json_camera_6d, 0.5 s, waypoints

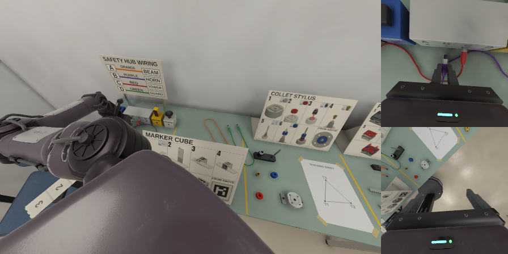R 527 188 139, 0 62 79, 66 59 -47, 110. L -398 -17 826, 7 33 94, 98 16 -13, 13. Base. Head 49 52. Camera 683, 0 -62 -79
{"right": {"position": [0.527, 0.188, 0.139], "rotation": [0.752, -0.518, 0.409, 0.659, 0.590, -0.465], "gripper": 0.110}, "left": {"position": [-0.398, -0.017, 0.826], "rotation": [0.198, -0.928, 0.315, 0.978, 0.165, -0.129], "gripper": 0.013}, "base": [0.000, 0.000, 0.000], "head": [0.851, 0.902]}

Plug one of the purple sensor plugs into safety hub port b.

{"right": {"position": [0.527, 0.188, 0.139], "rotation": [0.752, -0.518, 0.409, 0.659, 0.591, -0.465], "gripper": 0.110}, "left": {"position": [-0.394, -0.033, 0.838], "rotation": [0.198, -0.928, 0.315, 0.978, 0.165, -0.129], "gripper": 0.000}, "base": [0.000, 0.000, 0.000], "head": [0.849, 0.902]}
